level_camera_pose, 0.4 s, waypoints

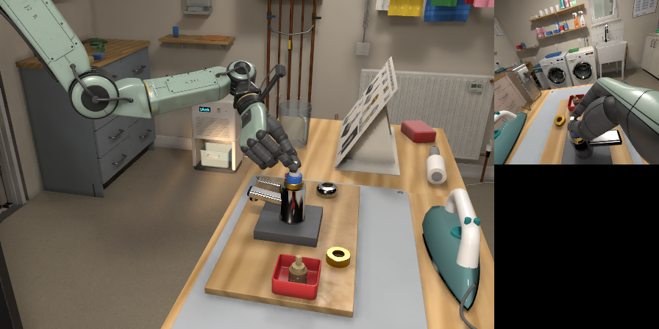R 96 430 927, 67 67 -32, -43 0 -90, 0, tips 20 41 149, 23 63 151, 8 54 76, -13 52 68. Base. Camera 607, 0 42 91, 100 0 0
R524607482567567468457500410000t500500500i500500500m500500500r500500500 B500500500

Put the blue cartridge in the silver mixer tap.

R524608482t503516495i502484494
